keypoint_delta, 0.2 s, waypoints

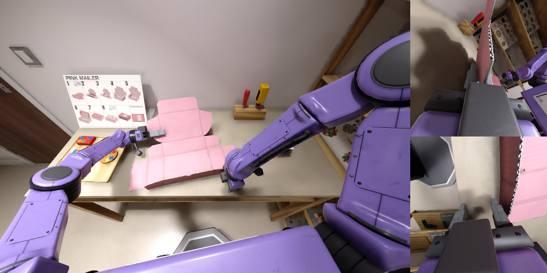R 103 585 229, -2 99 10, -21 -11 97, 55. L -220 531 476, 98 0 22, 16 -71 -68, 12. Base. Camera 618, 0 77 64, 100 0 0

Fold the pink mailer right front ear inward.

R500500500500500500500500500 L500500500498509508502492492
